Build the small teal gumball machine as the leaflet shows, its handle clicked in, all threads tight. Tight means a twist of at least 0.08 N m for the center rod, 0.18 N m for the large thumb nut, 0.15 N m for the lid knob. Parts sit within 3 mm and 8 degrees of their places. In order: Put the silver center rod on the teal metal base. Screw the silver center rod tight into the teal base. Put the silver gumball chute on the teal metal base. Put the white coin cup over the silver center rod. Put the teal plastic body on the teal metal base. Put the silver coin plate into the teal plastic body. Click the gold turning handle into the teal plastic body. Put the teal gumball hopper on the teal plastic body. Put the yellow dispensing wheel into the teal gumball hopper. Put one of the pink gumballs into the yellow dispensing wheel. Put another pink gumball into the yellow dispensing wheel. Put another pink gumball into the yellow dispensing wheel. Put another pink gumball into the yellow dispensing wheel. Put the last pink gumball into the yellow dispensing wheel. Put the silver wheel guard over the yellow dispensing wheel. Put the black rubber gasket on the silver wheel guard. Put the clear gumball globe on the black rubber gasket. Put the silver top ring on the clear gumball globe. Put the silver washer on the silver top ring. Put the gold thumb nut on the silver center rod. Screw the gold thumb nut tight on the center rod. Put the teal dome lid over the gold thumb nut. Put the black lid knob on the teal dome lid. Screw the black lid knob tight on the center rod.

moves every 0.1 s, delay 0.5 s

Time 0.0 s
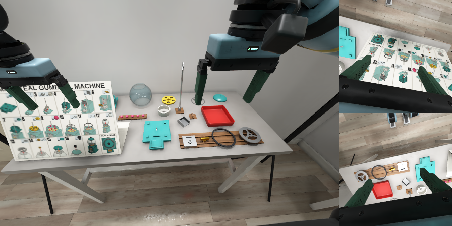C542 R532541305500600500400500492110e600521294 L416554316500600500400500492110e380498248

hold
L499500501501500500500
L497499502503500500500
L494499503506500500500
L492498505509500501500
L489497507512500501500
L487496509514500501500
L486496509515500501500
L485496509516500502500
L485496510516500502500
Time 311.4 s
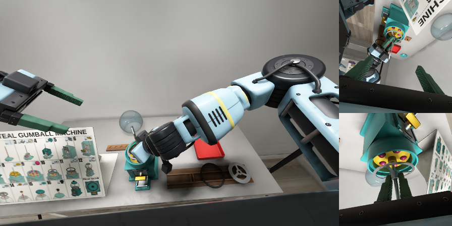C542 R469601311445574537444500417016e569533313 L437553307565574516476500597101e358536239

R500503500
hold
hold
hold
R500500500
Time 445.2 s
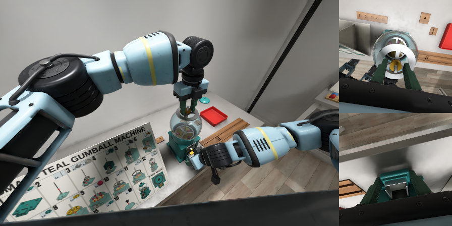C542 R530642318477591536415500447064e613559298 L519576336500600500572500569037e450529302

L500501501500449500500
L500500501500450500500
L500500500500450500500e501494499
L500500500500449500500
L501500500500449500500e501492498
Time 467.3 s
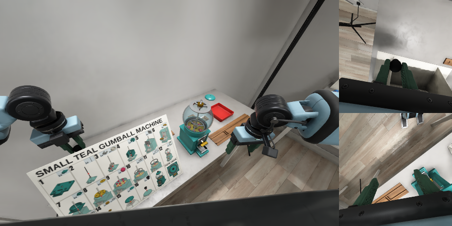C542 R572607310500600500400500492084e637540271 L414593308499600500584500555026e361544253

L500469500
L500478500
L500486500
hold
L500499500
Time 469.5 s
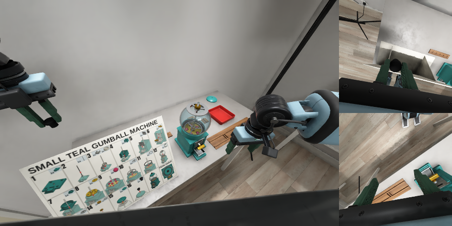C542 R572607310500600500400500492084e638540272 L414562308499600500584501555026e365534256

B507466523
B507465524
B507463526
B507462526
B507462526
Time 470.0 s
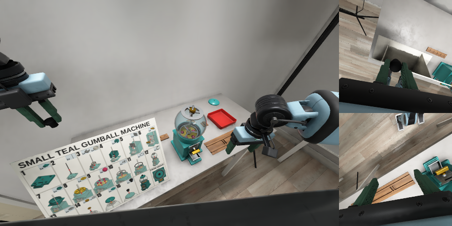C542 R572607310500600500400500492084e639540272 L414562308499600500584501555026e366534256

B507462527
B507461527
B507461527
B508460527
B508461527
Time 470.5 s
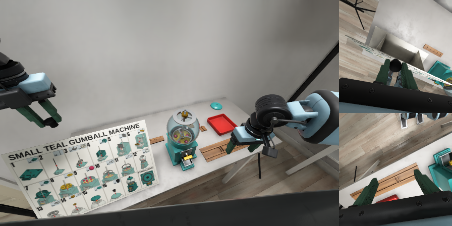C542 R572607310500600500400500492084e639540273 L414561308499600500584501555026e366534256

L500500501 B507461527
B507462526
B507463526
B507465525
B506465524
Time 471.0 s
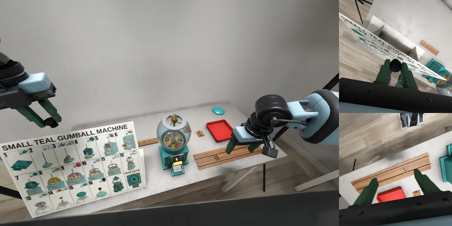C542 R572607310500600500400500492084e639540273 L414561308499600500584501555026e366534256

B506466523
B506468522
B506470521
B505471520
B505474519
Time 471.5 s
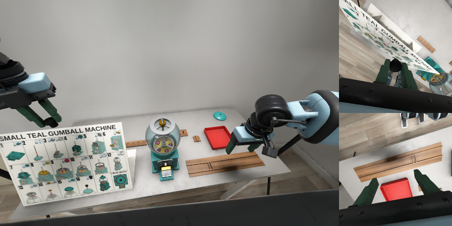C542 R572607310500600500400500492084e637540271 L414561308499600500584501555026e364534257

B504476517
B504478515
B503480513
B503483512
B503486510
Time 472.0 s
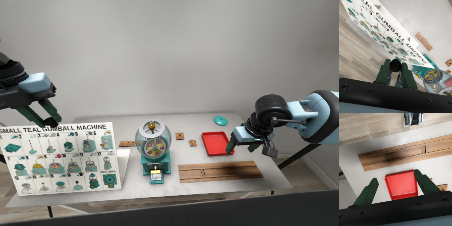C542 R572607310500600500400500492084e638540272 L414561308499600500584501555026e365534256

B502488509
B501490507
B501493505
B501496502
hold
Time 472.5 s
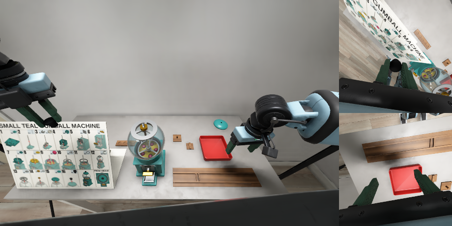C542 R571607310500600500400500492084e637540271 L414561308499600500584501555026e364534256

hold
hold
hold
hold
hold
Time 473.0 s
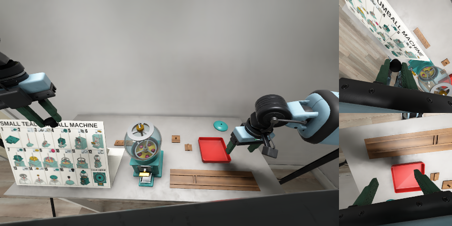C542 R571607310500600500400500492084e637540271 L414561308499600500584501555026e364534257

hold
R500500502500500500504 L500499500500498500500
R501501506500501500503 L501498500500495500500
R503502510500502500500 L502497501500492500500
R504503514500502500500 L502496502500489500500
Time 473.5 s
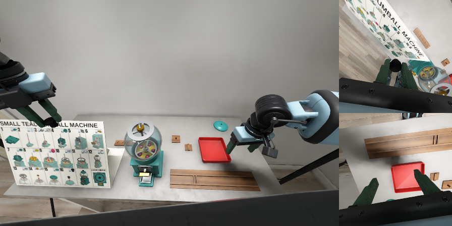C542 R572607310500600500400500492084e637540271 L414561308499600500584501555026e364534257

R504504518500502500500 L503495502500485500500
R505504521500503500505 L504495502500483500500
R506504524500504500500 L504495503500483500500
R506505525500504500503 L503494502500482500500
R506505526500504500500 L503494502500482500500
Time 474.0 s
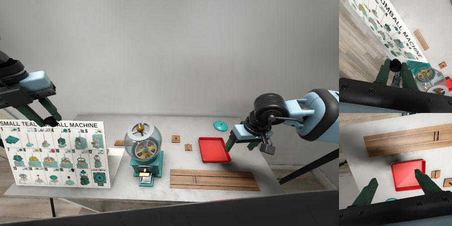C542 R573608315500600500400500494087e636540272 L415560308499600500574501567026e364533257

R506505525501504500503 L504495502500483500500e502491500
R506505525501504500500 L504495503500482500500
R506505525500504500500 L503494503500482499500
R506505526500504500500e490498513 L503495502500483499500
R505504526500504500505 L503495502500482500500
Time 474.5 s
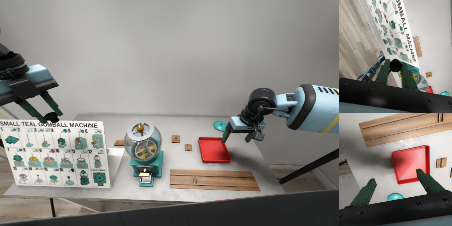C542 R576610327500600500400500501094e633541277 L417557310499600500551501586026e366531260

R505504526501503500500 L503495502500482500500
R506505525501504500503 L503494502500483500500
R507505525500504500500 L504495502500483500500e503492501
R506504526500504500500 L504496502500482500500
R506505525501504499500 L504497502500482500500
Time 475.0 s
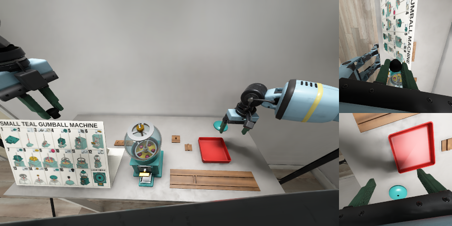C542 R579613341500600500400500509102e628541284 L419554311500600500519500598026e367528261

R505506523501503499504 L503498502500482500500
R505506522500503500500 L503498501500482500500
R504508520500503500500 L504498501500483500500
R504510517500503500500 L504499501500483500500
R503511514500503500500 L503499501500482500500
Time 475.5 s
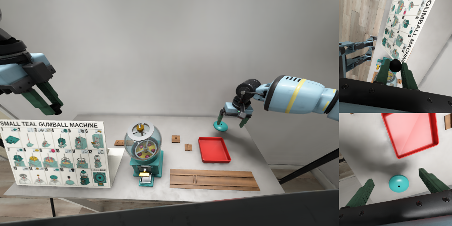C542 R582616355500600500401500516105e621543291 L421552312500600500485500599026e369525262

R502512512 L503498502500482500500
R502513511501502500500 L504498502500483500500
R503514511 L504499501500483500500e502494500
R502514511500502500500 L503499501500482500500
R502514510500502500500 L503498501500482500500
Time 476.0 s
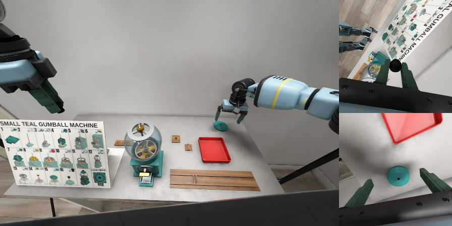C542 R584620365500600499402500522109e615546297 L422551313500600500453500588026e370524263

R502513510501502500500 L503498501500482500500
R502514510 L504499501500482500500
R501513509500501499500 L504499502500483500500
R501511508500502499500 L503499502500485500500
R501509507 L502499501500487500500
